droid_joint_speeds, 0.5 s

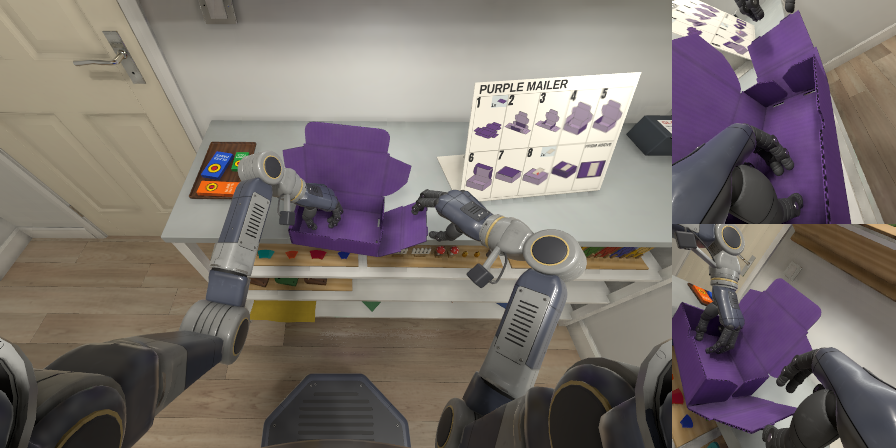R joints 17 3 10 117 53 -80 -51, 453 -195 921, 39 27 -88, 73 50 47, 47, tips 15 16 124, 24 77 125, 6 78 125, -10 40 66, -21 39 59. L joints -4 33 -7 73 36 -87 -59, 520 34 817, 0 1 -100, -27 96 1, 28, tips 16 -24 124, 23 -66 125, 6 -68 125, -10 -41 60, -22 -40 54. Torso joints 565. Base. Head 0 55. Camera 100 0 1416, 57 0 -82, 0 -100 0

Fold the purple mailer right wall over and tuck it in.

[0.31, 0.21, 0.21, -0.53, 0.44, -0.50, -0.80, 0.52, 0.000, 0.000, 0.000, 0.000, 0.000, 0.000, 0.000, 0.000, 0.000, 0.000, 0.000, 0.000, 0.000, 0.000, 0.000, 0.00, 0.00, 0.00, 0.00, 0.00, 0.00, 0.00, 0.74, 0.000, -0.003, -0.001, 0.000, 0.000, 0.001, 0.000, 0.000, 0.000, -0.001, 0.001, 0.005, 0.001, 0.001, 0.004, 0.000, 0.000, 0.000, 0.000, 0.00, 0.00]
